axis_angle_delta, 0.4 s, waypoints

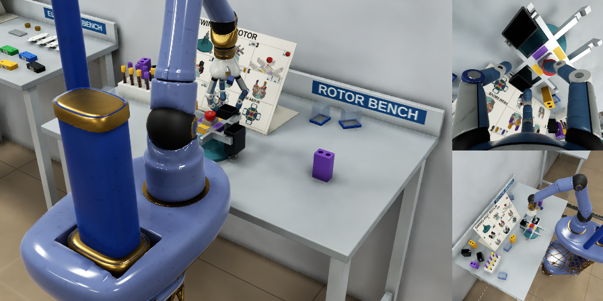R 452 130 155, 1 0 -100, -26 96 -1, 62, tips 0 -39 147, 34 19 146, -34 19 147. Base. Camera -790 -745 943, 69 49 -53, 57 -82 -1

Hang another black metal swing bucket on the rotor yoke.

position: 1.6 2.1 0.3; rotation: 0.13 -0.07 -0.99 5.1; thumb: 0.0 0.0 0.0; index: 0.0 0.0 0.0; middle: 0.0 0.0 0.0
base: 0.0 0.0 0.0
